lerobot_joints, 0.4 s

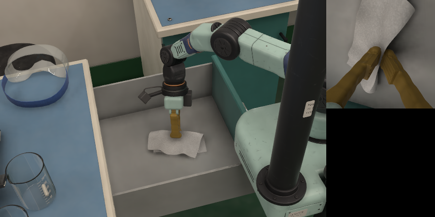R joints -37 77 56 19 60 -45, 299 257 29, -32 11 -94, 89 -32 -34, 2. Torso joints 580. Camera -449 408 889, 70 -11 -71, -23 -97 -7
{"j1.pos": -36.8, "j2.pos": 77.3, "j3.pos": 55.5, "j4.pos": 18.6, "j5.pos": 60.1, "j6.pos": -44.9, "grip.pos": 2, "t1.pos": 579.5}

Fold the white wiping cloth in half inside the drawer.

{"j1.pos": -34.3, "j2.pos": 84.3, "j3.pos": 42.6, "j4.pos": 20.3, "j5.pos": 69.1, "j6.pos": -46.3, "grip.pos": 5, "t1.pos": 579.6}
